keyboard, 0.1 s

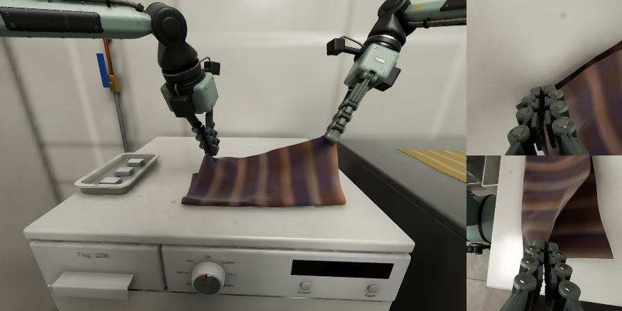R 197 104 398, -46 85 -24, 18 35 92, 2. L -51 147 445, 19 88 43, 95 -5 -31, 2. Camera 223, 0 35 94, 100 0 0

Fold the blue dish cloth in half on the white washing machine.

R> r3 s2 i1 q2 x2 L> a4 r13 s10 l1 z3
